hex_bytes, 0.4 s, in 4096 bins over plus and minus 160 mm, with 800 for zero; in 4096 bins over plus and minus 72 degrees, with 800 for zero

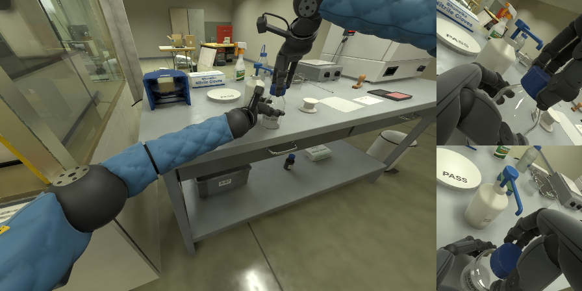R 187 144 486, 0 100 -1, 27 1 96, 56, tips 17 10 123, 27 83 125, 6 83 125, -16 83 121. L 188 214 486, 93 23 30, 31 0 -95, 62, tips 17 -10 124, 27 -88 126, 6 -89 125, -16 -88 121. Camera 282, 0 61 79, 100 0 0

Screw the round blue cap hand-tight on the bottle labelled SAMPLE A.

7EA7E67FC7F37FD3246998008008008008008008008008008008008008018028027FF80080082480080080080080080080080080080180E7FF
